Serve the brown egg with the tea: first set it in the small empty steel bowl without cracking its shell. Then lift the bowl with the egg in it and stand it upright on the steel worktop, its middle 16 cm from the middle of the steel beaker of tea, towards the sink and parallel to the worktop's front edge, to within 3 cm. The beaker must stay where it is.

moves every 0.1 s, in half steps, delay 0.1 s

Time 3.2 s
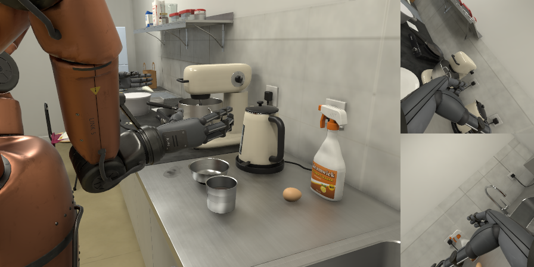C516 R496532397538483591592494461080t513490603i518589604m503590605r489590602e458478330 L448527522595482476472477407081t513510603i518411604m503411605r489410602e374461502

hold
R500504500 L500504500
R500512500e500514500 L500512500e500514500
R500526500e498526500 L500526500e498526498
R500538500e498538500 L498538500e498538498
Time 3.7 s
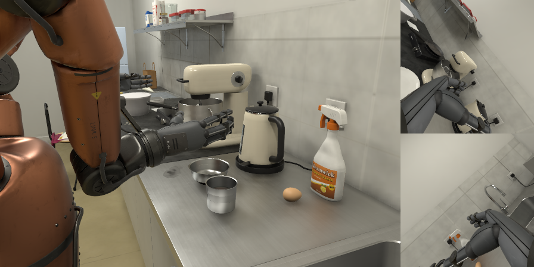C516 R496533397538483591592494461080t513490603i518589604m503590605r489590602e458479330 L448529522595482476472477407081t513510603i518411604m503411605r489410602e375462503

R498546500e502548500 L498546500e502546502
R498552500e506554499 L500552500e505552507
R500548500e504548501 L500548500e503548505
R500544500e502546500 L500544500e502544502
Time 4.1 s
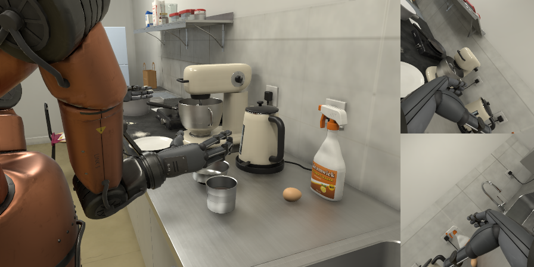C516 R496544397538483591592494461080t513490603i518589604m503590605r489590602e459490330 L448540522595482476472477407081t513510603i518411604m503411605r489410602e375472503

R500538500e500540500 L500538500e500540500
R500538500e500540500 L500538500e500540500
R500540500e500540500 L500540500e500540500
R500540500e500540500 L500540500e500540500
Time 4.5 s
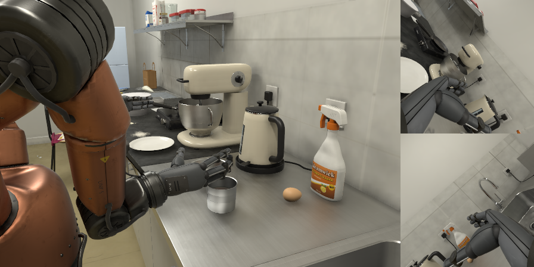C516 R496553397538483591592494461080t513490603i518589604m503590605r489590602e459499330 L448549522595482476472477407081t513510603i518411604m503411605r489410602e375481503

R500538500e498538500 L500538500e498538498
R498540500e500540500 L498540500e500542500
R498540498e500540500 L498540500e500540500
R500538500e500538500 L500538500e500538500
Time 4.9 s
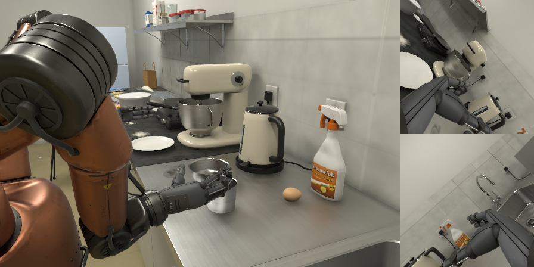C516 R496561397538483591592494461080t513490603i518589604m503590605r489590602e459508330 L448557522595482476472477407081t513510603i518411604m503411605r489410602e375490503

R500534500e498536500 L500534498e498536498
R500528500e494528501 L500526498e496530491
R500514500e492514500 L500514500e494518490
Re496504501
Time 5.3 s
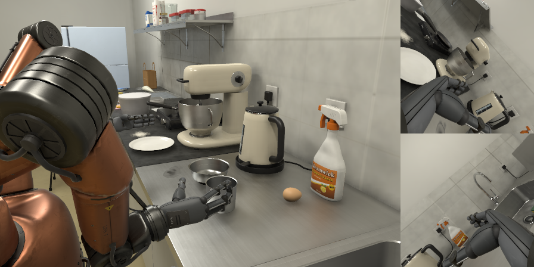C516 R496569397538483591592494461080t513490603i518589604m503590605r489590602e458515330 L448564522595482476472477407081t513510603i518411604m503411605r489410602e375498503

hold
hold
hold
Rt500501500i500499500m500499500r500499500
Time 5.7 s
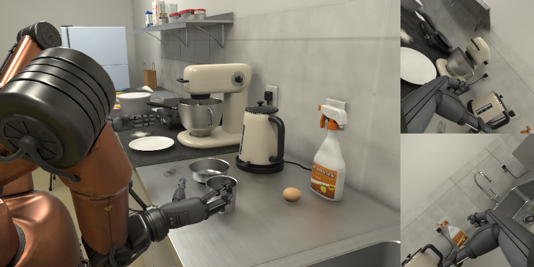C516 R496569397538483591592494461080t513490603i518589604m503590605r489590602e458515330 L449565522595482476472477407081t513510603i518411604m503411605r489410602e374498502

R507502506496502501500t500504501i500495501m500495500r500495500
R517504516491504504500i500493501
R529504527484504507500t500506501i500494501m500495500r500495500
R539504535477506509500i500498500m500499500r500496500
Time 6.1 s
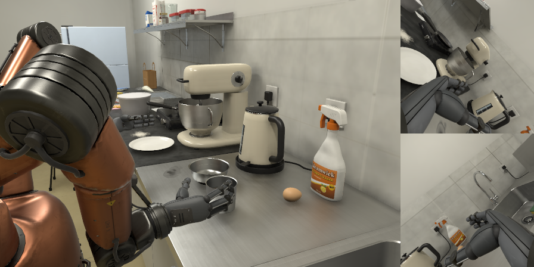C516 R499570400540488591591494460078t513493604i518583605m503585605r490585602e458515331 L448565522595482476472477407081t513510603i518411604m503411605r489410602e374498502

R550506544473508512500t500510502i500496501m500498501
R556508550468510513500t500502500i500499500m500497500r500498500
R558510552468510513500t500508501i500496501
R558508552468510513500t500515501i500492501m500495500
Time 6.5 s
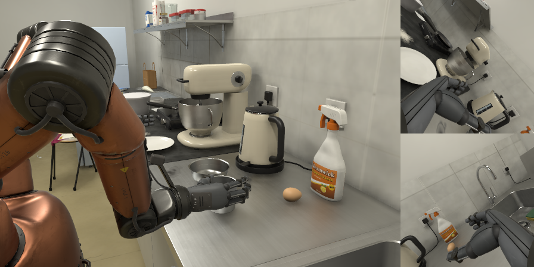C516 R510572409545511589589493455068t513500605i518580606m503582606r490582602e457509339 L448565522595482476472477407081t513510603i518411604m503411605r489410602e374498502

R558508552468512513500t500497500i500502500m500501500
R558508552468512513500t500493499i500504499m500501500
R558508552468510513500m500501500
R558508552468510513500
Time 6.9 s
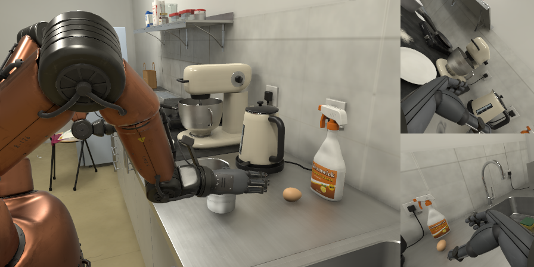C516 R523575421549535579586491450067t513501606i518580606m503582605r490582602e458505350 L448565522595482476472477407081t513510603i518411604m503411605r489410602e374498502

R560508552468512513500t500498499
R560508552466512513500
R560510554466510515500
R560514554468510513500
